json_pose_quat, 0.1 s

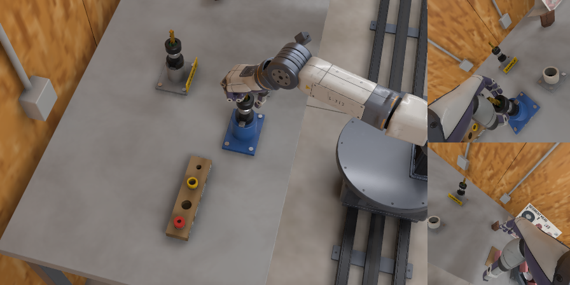R 449 37 298, 0 0 -100, 100 0 0, 96, tips 15 -12 123, 21 106 124, 4 106 125, -13 107 122, -28 104 102. L 511 433 149, -1 0 -100, -96 29 1, 47, tips 15 -16 124, 24 -78 125, 7 -78 125, -10 -40 66, -21 -39 60. Camera 366 1176 1184, 15 -50 -85, -97 -26 -2
{"right": {"position": [0.449, 0.037, 0.298], "rotation": [0.001, -0.707, -0.707, 0.000], "gripper": 0.096, "thumb": [0.015, -0.012, 0.123], "index": [0.021, 0.106, 0.124], "middle": [0.004, 0.106, 0.125], "ring": [-0.013, 0.107, 0.122], "little": [-0.028, 0.104, 0.102]}, "left": {"position": [0.511, 0.433, 0.149], "rotation": [0.003, 0.597, -0.802, -0.003], "gripper": 0.047, "thumb": [0.015, -0.016, 0.124], "index": [0.024, -0.078, 0.125], "middle": [0.007, -0.078, 0.125], "ring": [-0.010, -0.040, 0.066], "little": [-0.021, -0.039, 0.060]}}

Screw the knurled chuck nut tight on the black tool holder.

{"right": {"position": [0.450, 0.037, 0.298]}, "left": {"position": [0.513, 0.433, 0.149], "rotation": [0.002, 0.748, -0.664, -0.002]}}
